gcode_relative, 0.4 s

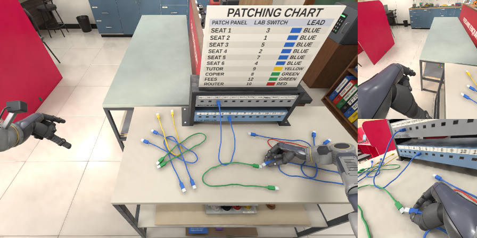R 475 -381 838, -26 66 -71, 93 36 0, 1, tips 16 35 124, 16 57 125, 6 44 70, -10 40 62, -21 39 56. L 457 367 1061, 28 -45 -85, -85 -53 0, 72, tips 15 12 123, 15 -106 124, 6 -44 74, -10 -40 66, -21 -39 60. Base. Head 0 47. Camera 113 -1 1494, 68 0 -73, 0 -100 0

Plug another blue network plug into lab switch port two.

T1 G91 G1 X-0.8 Y0.9 Z9.3 A0.0 B0.0 C0.0 S0.0
T1 M100 (thumb) -0.9 -12.0 6.0
T1 M100 (index) -2.7 11.9 6.8
T1 M100 (middle) 0.1 0.2 -2.7
T1 M100 (ring) 0.1 0.0 -2.6
T1 M100 (little) -0.6 -0.2 -1.5
T2 G91 G1 X-0.3 Y0.1 Z0.1
